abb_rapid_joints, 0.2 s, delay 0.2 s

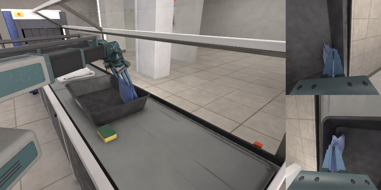R joints 14 135 133 -13 -70 -56, 768 -400 178, 29 -29 -91, -64 65 -41, 8. L joints -28 224 226 7 -67 -108, 869 -303 178, 29 -29 -91, 64 -65 41, 4. Torso joints 658. Camera -139 -611 529, 90 13 -42, 13 -99 -1
T_ROB_R: MoveAbsJ [13.9,134.8,133.0,-13.2,-69.5,-56.4], vmax, fine, tool0;
T_ROB_R: g_MoveTo 7.8;
T_ROB_L: MoveAbsJ [-28.3,223.5,225.9,7.4,-66.8,-108.3], vmax, fine, tool0;
T_ROB_L: g_MoveTo 3.9;
Set_torso [657.5];

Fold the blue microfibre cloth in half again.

T_ROB_R: MoveAbsJ [14.2,137.5,135.8,-8.8,-76.0,-58.0], vmax, fine, tool0;
T_ROB_R: g_MoveTo 6.1;
T_ROB_L: MoveAbsJ [-28.4,225.6,228.0,5.0,-73.7,-107.4], vmax, fine, tool0;
T_ROB_L: g_MoveTo 4.2;
